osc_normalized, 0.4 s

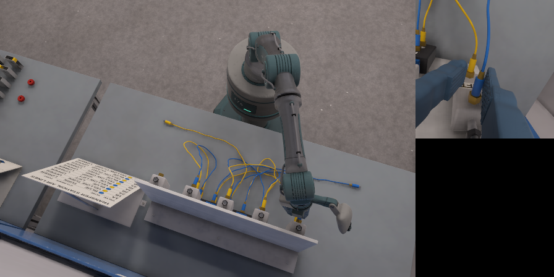R 544 483 248, -5 24 -97, -30 92 25, 26. Base. Camera 866 412 1437, -27 -26 -93, -60 80 -5

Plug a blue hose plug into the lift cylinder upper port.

[-0.088, -0.017, 0.078, 0.000, 0.000, 0.000, 0.43, 0.000, 0.000, 0.000]
